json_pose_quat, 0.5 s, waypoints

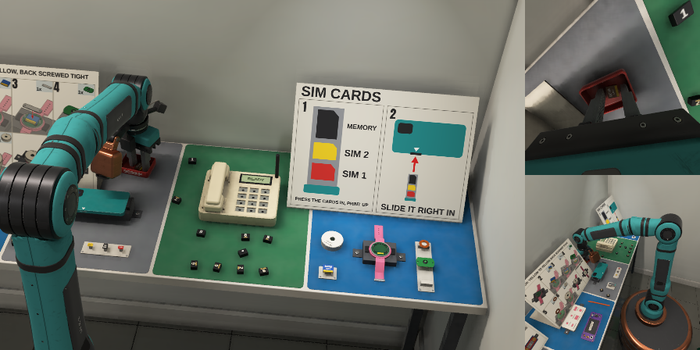R 604 220 18, 0 0 -100, 4 -100 0, 28. Camera -457 -722 1312, 63 35 -69, 50 -86 2
{"arm": {"position": [0.604, 0.220, 0.018], "rotation": [0.000, 1.000, 0.018, -0.002], "gripper": 0.028}}

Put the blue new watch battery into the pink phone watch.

{"arm": {"position": [0.599, 0.213, 0.060]}}
